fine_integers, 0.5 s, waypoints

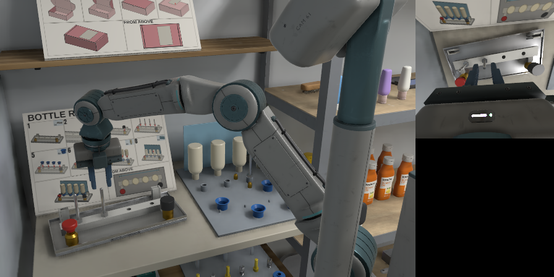R 500 439 133, 18 0 -98, 0 -100 0, 28. Base. Camera -456 498 633, 87 -33 -38, -35 -94 0
50001,43867,13256,31284,71,2839,2788,0,0,0

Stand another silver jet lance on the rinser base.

51034,34575,16374,31274,61,2833,2788,-6,-1,1
